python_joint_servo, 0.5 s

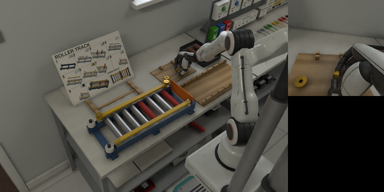R joints 31 36 100 70 27 -75, 711 -232 10, 17 33 -93, 92 -39 3, 11, tips 25 43 154, 25 87 157, 9 62 98, -14 57 88, -30 57 79. Torso joints 455. Base. Camera -252 732 1106, 58 -42 -70, -59 -81 0
arm.servo_j([0.537, 0.630, 1.739, 1.217, 0.463, -1.302])
arm.gripper.move(0.011)
arm.move_thumb(0.025, 0.043, 0.154)
arm.move_index(0.025, 0.087, 0.157)
arm.move_middle(0.009, 0.062, 0.098)
arm.move_ring(-0.014, 0.057, 0.088)
arm.move_little(-0.030, 0.057, 0.079)
torso.move(0.455)
base.move(0.000, 0.000, 0.000)

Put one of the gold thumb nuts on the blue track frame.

arm.servo_j([0.523, 0.619, 1.724, 1.081, 0.441, -1.168])
arm.gripper.move(0.000)
arm.move_thumb(0.025, 0.047, 0.153)
arm.move_index(0.026, 0.083, 0.154)
arm.move_middle(0.009, 0.062, 0.091)
arm.move_ring(-0.015, 0.058, 0.081)
arm.move_little(-0.030, 0.059, 0.073)
